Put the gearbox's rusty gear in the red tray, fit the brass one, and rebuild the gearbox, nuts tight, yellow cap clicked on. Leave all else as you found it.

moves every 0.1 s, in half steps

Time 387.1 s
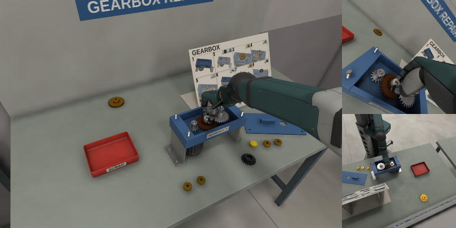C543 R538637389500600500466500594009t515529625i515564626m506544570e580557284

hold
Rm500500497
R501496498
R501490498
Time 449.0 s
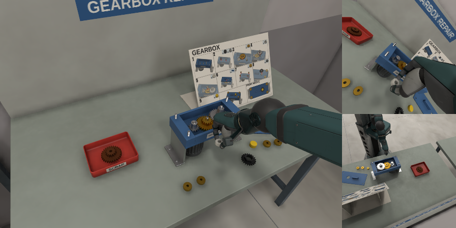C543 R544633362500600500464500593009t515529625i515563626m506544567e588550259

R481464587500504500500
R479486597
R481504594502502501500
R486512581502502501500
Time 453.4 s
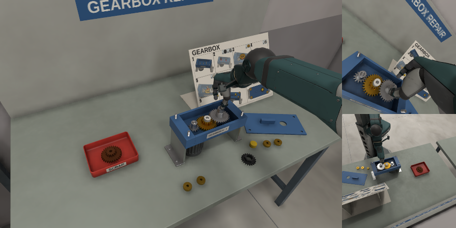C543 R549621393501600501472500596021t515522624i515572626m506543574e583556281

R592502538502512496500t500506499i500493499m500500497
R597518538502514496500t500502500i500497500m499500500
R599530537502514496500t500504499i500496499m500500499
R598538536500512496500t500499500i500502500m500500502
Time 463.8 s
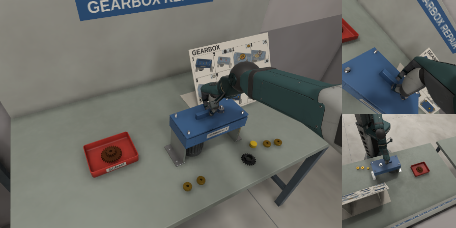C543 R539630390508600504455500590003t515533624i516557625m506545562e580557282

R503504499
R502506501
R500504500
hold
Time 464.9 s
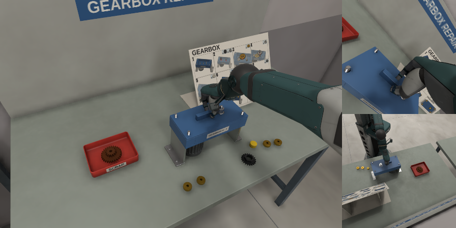C543 R539632390508600504456500590014t515526624i515565626m506545563e580557283

Rt500496500i500507500m500497506
Rm500499506
Rt500501500m500500504
Rm500501504
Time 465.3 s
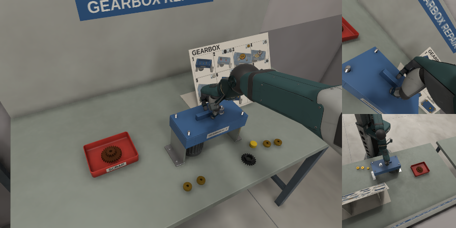C543 R539632390508600504456500590017t515524624i515569626m507543570e580557283

R500492500m500501503
R500472500m500500502
R499458491t500495500i500505500m500500502
R497456475499500502500
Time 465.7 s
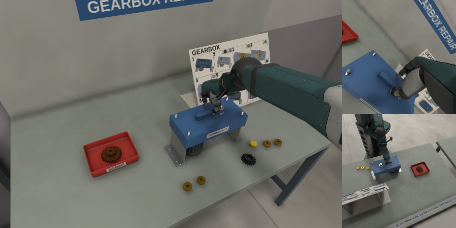C543 R539625388508600504455500590021t515522624i515572626m507543574e581556281

R495468450
R489490422497500503500
R485510401496498505500
R483526394498498506500
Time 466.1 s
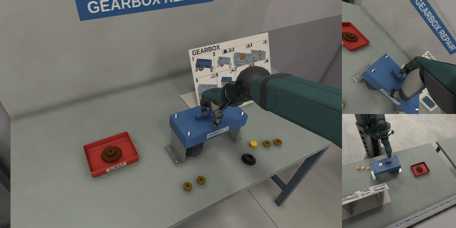C543 R537625371504600503455499589024t515520624i515574626m507543574e584552268

R486542399496498505500
R487562410496496505500
R486578425497496503500
R488592441497498503500
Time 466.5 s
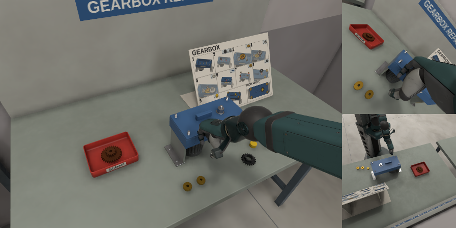C543 R534639353501600501452499588024t515520624i515574626m507543574e588550257

R492602458497498503500
R494606474
R496598483
R499576493
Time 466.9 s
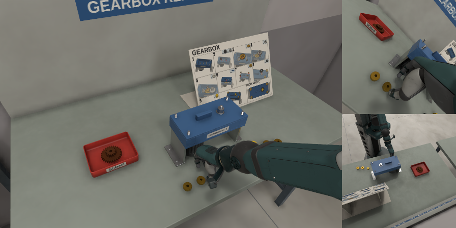C543 R533661347500600500452500588024t515520624i515574626m507543574e584551264

R499550497
hold
R500504500
hold
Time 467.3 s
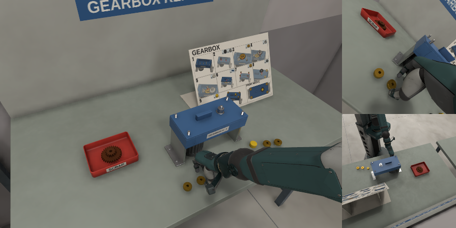C543 R533665347500600500452500588024t515520624i515574626m507543574e582552268

R500500500
R500504500
R500512500
R498520499
R498524499
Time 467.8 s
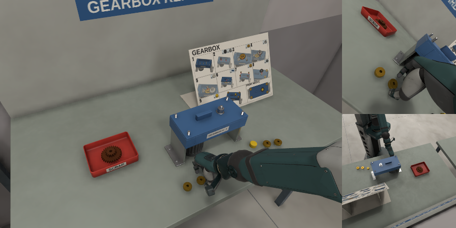C543 R533667347500600500452500588024t515520624i515574626m507543574e581552269

R500520500
R500512500
hold
hold
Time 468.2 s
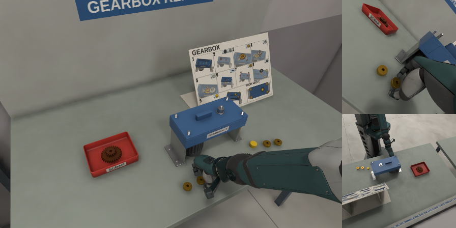C543 R533670347500600500452500588024t515520624i515574626m507543574e580553271

Rt501505500i500495500
hold
Rt500505500i500495500
Rt500504500i500494500
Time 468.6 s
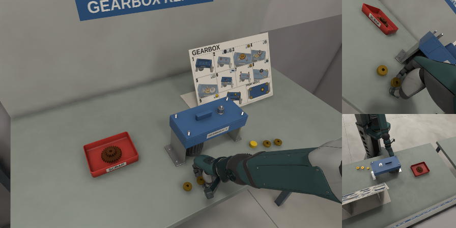C543 R533670347500600500452500588017t515524624i515570626m507543574e580553271

Rt500504500i500494500
Rt500504500i500494500
Rt500502500i500496499
Rt500506499i501493498m500500498
Rt500507498i501492497m500500497
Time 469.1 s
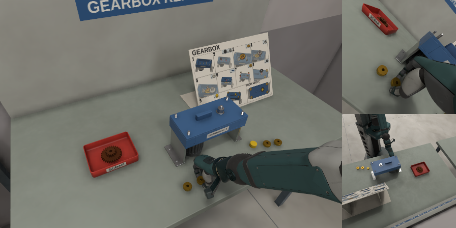C543 R533670347500600500452500588014t515526625i515566626m507543574e580553271

Rt500510498i501491498m500500497
Rm500500497
Rm500500497
Rt501509498m500500497
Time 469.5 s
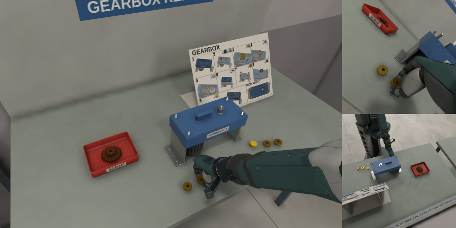C543 R533670347500600500452500588013t515526625i515566626m507544569e580553271

hold
R500488500m500500497
R500470500
R499440502m500500497
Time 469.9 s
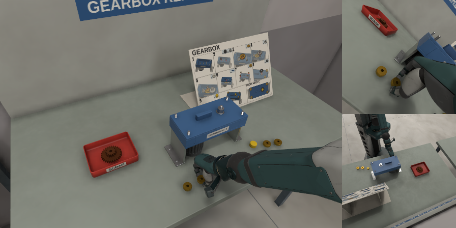C543 R533669347500600500452500588013t515526624i515566626m507544567e581552269

R498416504
R496400509m500501498
R491392516
R485392526
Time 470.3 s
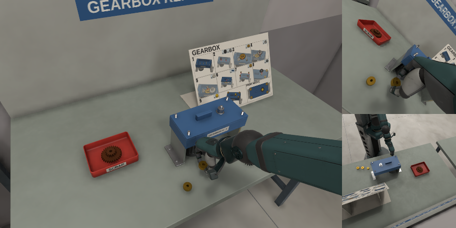C543 R532647349500600500452500588014t515526624i515566626m507545564e586550259

R478396537
R470408551
R461424562500498500500
R461448564
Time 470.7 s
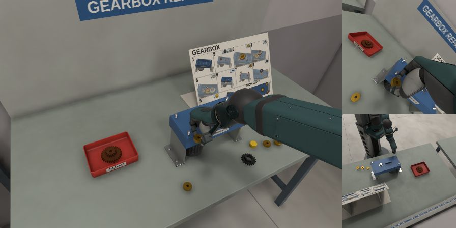C543 R527629358500600500452500587014t515526624i515566626m507545563e585550262

R466472555
R478500537
R491520516
R498518504
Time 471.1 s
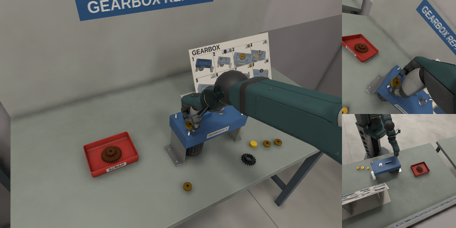C543 R521626368500600500451500587014t515526624i515566626m507545563e580552269

hold
hold
hold
R500502500
R499506497
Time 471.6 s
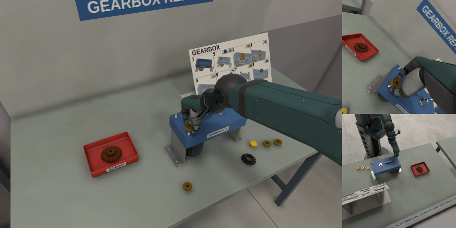C543 R521627368500600500451500587014t515526624i515566626m507545563e580552270

R499508497
R499508497
R500506500
R499504502
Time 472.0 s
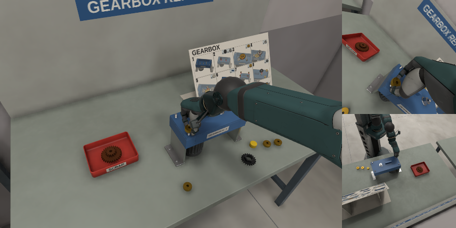C543 R521628367500600500451500587014t515526624i515566626m507545563e580553270

hold
R499500497
R501500498
R502502501
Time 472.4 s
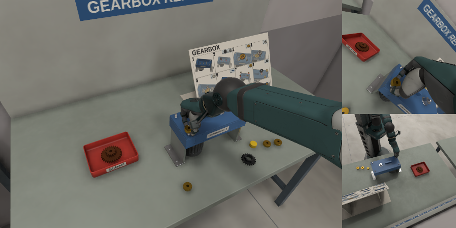C543 R521629367500600500451500587014t515526624i515566626m507545563e580553270

R502502501
R500502500
R500504500
R500508500
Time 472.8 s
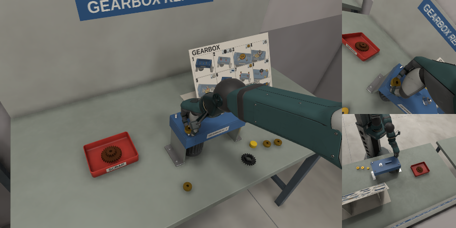C543 R521629367500600500451500587014t515526624i515566626m507545563e580553270

R500510500
R501508498
hold
R500500500
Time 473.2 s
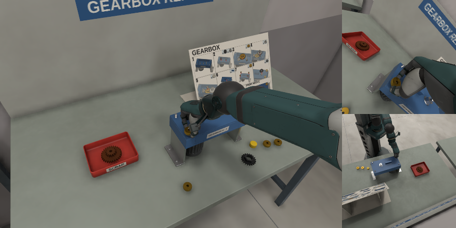C543 R521631367500600500451500587014t515527624i515566626m507545563e580553270

hold
Rt500507498i501492498m500500499
Rt500503499i500497499
Rt500499500i500501500m500500501
Rt500497500i500503500m500500501
Rt500496500i500505500
Rt500495500i500505500m500499504
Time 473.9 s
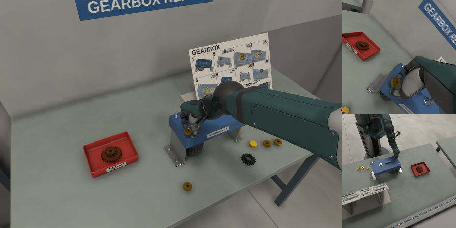C543 R521631367500600500451500587018t515524624i515569626m507545564e580553270

Rt500498500i500503500m500499507
Rm499499507
Rt500501500i500499500m499500506
R490500494500496500500m500500502
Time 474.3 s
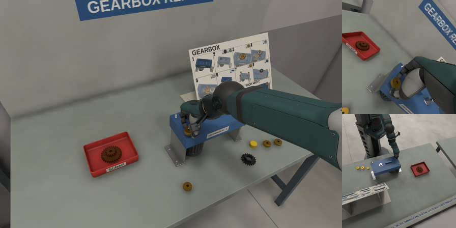C543 R521631367500600500451500587021t515522624i515572626m506543572e580553270

R476502484500494500500m500500502
R483502469500494500500m500500502
R501500457500496500500
R517498479500502500500
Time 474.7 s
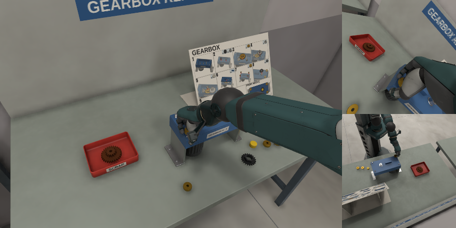C543 R518631361500600500448500585020t515522624i515572626m506543574e581552267

R528500516500508500500
R542502530498510499500
R559502529498512499500i498497499
R534502542498510499500i499490498
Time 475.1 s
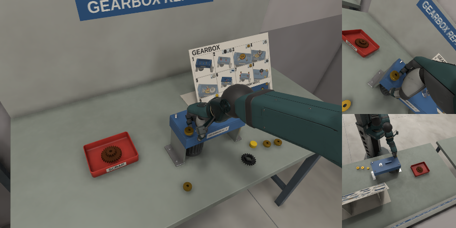C543 R526631365500600500453500588024t515522624i515578626m506543574e582552267

R487500562500504500500i500490498
R463502543500496500500i500498500
R464502494500492500500i500501500
R458498470502490501500i500501501
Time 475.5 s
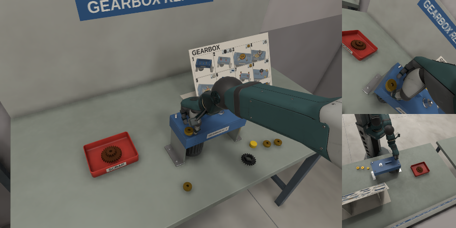C543 R520631371500600500451500587024t508518624i515571625m506543574e579554274

R448500474502490501500t507503500
R473500461500492500500t509508500
R515500437t506511500
R538496460500504500500t501503500
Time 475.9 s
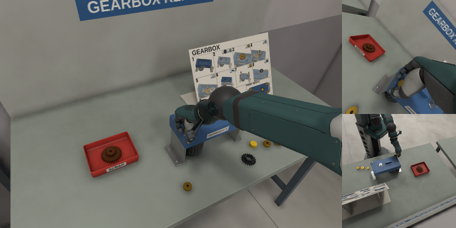C543 R517632362500600500447500585019t517523624i515571626m506543574e580552268

R540500508500510500500t499500500
R543506531498512499500
R559504529498512499500t499499500
R535502541500510500500t499499500i498491499
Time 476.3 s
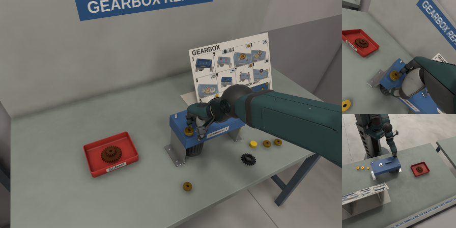C543 R527631366500600500454500589021t516523625i515574626m506543574e582552267

R487500564500504500500i500490498
R461502542499496497500i500498499
R462502493500492500500
R457496467502490501500
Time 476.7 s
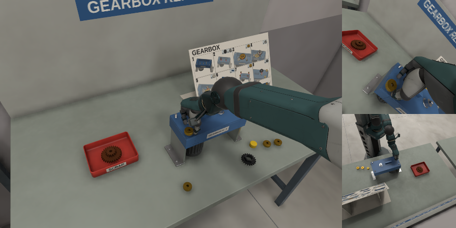C543 R520632371500600500451500587024t508518624i515570625m506543574e579554274

R448498474502488501500t507502500i500501500
R471500464500492500500t509508500
R516502441t507511499
R540498460500504500500t502504500
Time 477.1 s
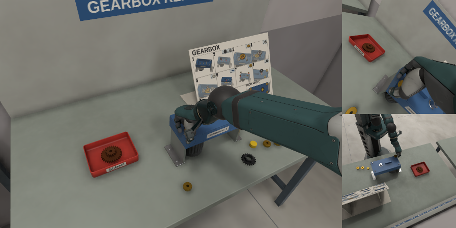C543 R517632363500600500447500585019t517523624i515571625m506543574e580552269

R542498509500508500500t499500500
R543504531500512500500
R558502528498514499500i498497500
R533500540t499499500i499492500
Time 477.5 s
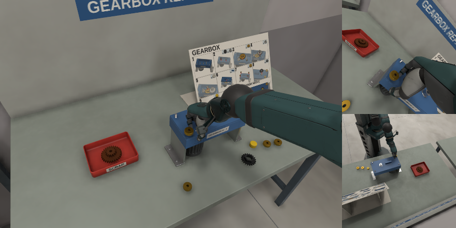C543 R526632366500600500453500588022t516523624i515576626m506543574e582552267

R487500564i500492500
R463504543500496500500i500498500
R462502493502492501500i500501500
R457496467502490501500i500501500
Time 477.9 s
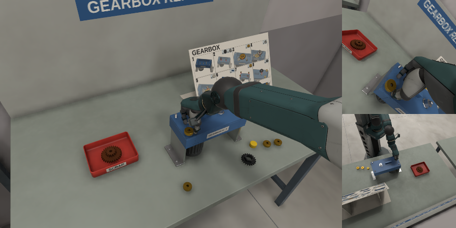C543 R520632371500600500451500587023t507519624i515571626m506543574e578554274

R446498473500490500500
R472500463500492500500t511507500
R516500440t508512499
R541496459501504503500t502505500
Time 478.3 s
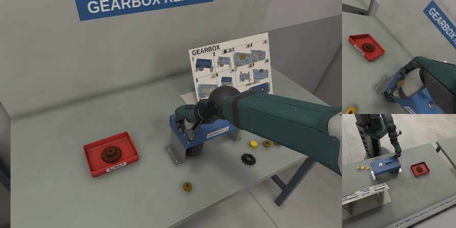C543 R517632363501600500447500585020t517522624i515571626m506543574e580552269

R540498508499510502500t499501500
R543504531498512499500t498499500
R558504528498512499500
R533500540t499499500i499492499
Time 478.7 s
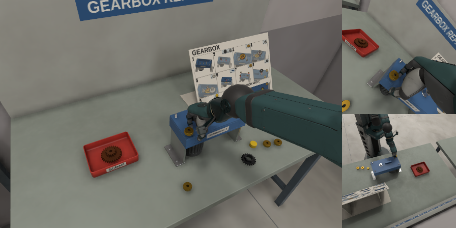C543 R526632366500600500453500589022t516523624i515576626m506543574e582552267

R485500563i499493499
R462504540500496500500i500499499
R461502490500492500500
R457496467502490501500i500501500
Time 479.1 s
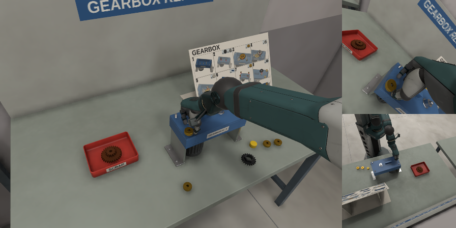C543 R521632372500600500452500588021t509521624i515571625m506543574e578554274

R446498473500490500500t507502500
R472500463500492500500t510508500
R514500439t507511499
R540498460499504502500t501504500
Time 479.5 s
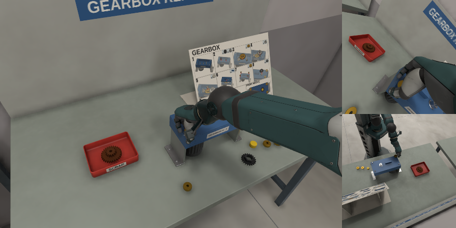C543 R517632363500600500447500585020t517522624i515571625m506543574e580552268

R540498508500510500500t499500500
R543504531498512499500t498499500
R558504526498512499500
R534500538500508500500i499492499
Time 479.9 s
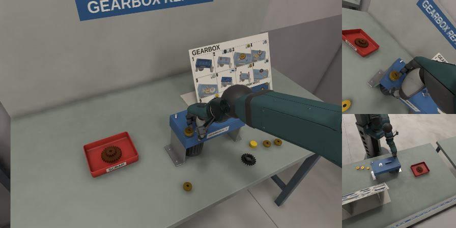C543 R527632366500600500454500589021t515523624i515574625m506543574e582552267

R487500562i500492499
R463504543498496499500i500498500
R461502495500492500500
R457496469502490501500i500501500
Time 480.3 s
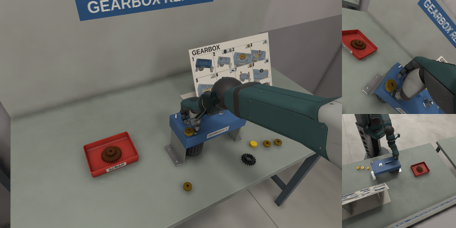C543 R520632371500600500451500587024t507519624i515571625m506543574e578554274

R445498475502490501500t507502500
R454500490500492500500t510508500
Rt507512499
Rt502505500
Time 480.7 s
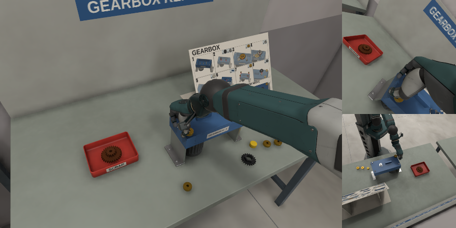C543 R513632369501600500447501585020t517523624i515572625m506543574e576555274

Rt499500500
hold
hold
R521500465t499499500
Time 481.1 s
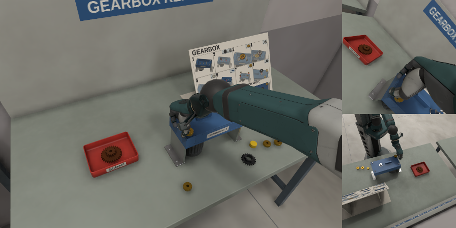C543 R514632368500600500447500585020t516523624i515572625m506543574e576554274

R540500439
R544498466500504500500
R540500514500510500500
R545504532498512499500
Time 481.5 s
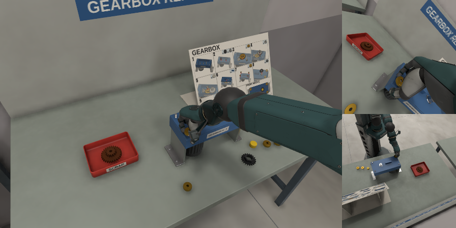C543 R521632364500600501450499587023t515522624i516577626m506543574e581552267

R557502530498512499500i498496500
R526500547500508500500i499490499
R478502563500502500500i500492499
R460504533498496499500i500499500
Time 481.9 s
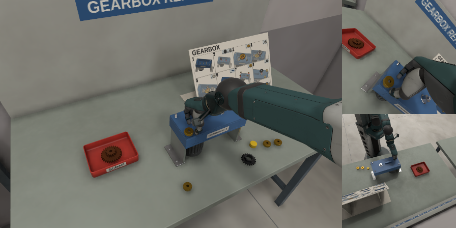C543 R523632373500600499454501589020t514521624i515570625m506543574e579554273

R462502487500492500500
R455498468502490501500
R451500473502490501500t508504500
R481500457500492500500t510510500
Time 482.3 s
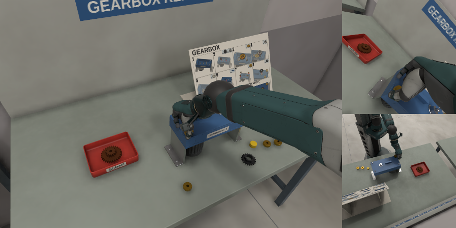C543 R515632368500600500448500585023t514519624i515571625m506543574e577554273

R524500441500498500500t506510500
R543496468502504501500t500503500
R541500515500510500500t498499500
R545504532498512499500
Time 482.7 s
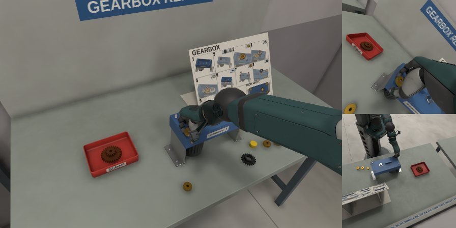C543 R521632364500600501450499587022t516523624i516577626m506543574e581552267

R557502530498512499500
R527500546498508499500i499491499
R480500563i500494499
R460504533500496500500i500499500
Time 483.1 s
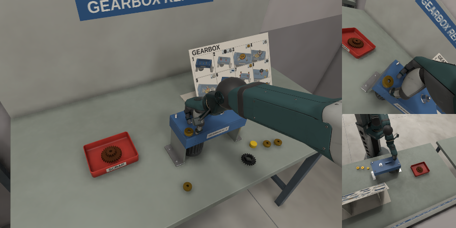C543 R523632374500600499454501589020t515522624i515571625m506543574e579554273

R461500484502492501500
R455496468502490501500
R449500472500490500500t508503500
R479502457500492500500t510509500
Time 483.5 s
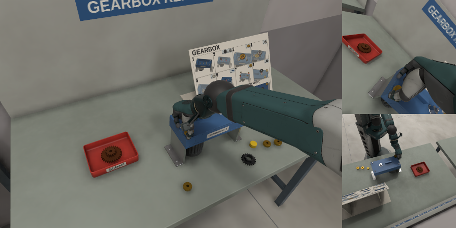C543 R515632368500600500448500585024t514518625i515571625m506543574e577554273

R523500438t506511499
R542496467502504501500t501503500
R540500514500510500500t499500500
R545506532498512499500
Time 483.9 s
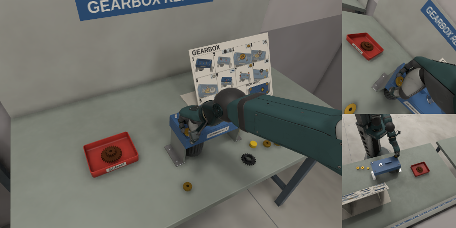C543 R521632364500600501450499587022t516523624i517577626m506543574e581552267

R557504530498514499500t498499500
R525500545t499499500i499491499
R478500563i500493499
R460504533500496500500i500499500
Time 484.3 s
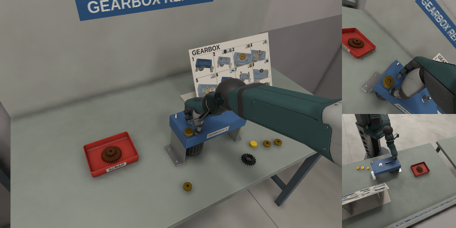C543 R523633374500600499454500589020t515522624i515570625m506543574e579554273

R461500484500492500500
R455498466502488501500
R451500473502490501500t509503501
R481500457500494500500t510509500
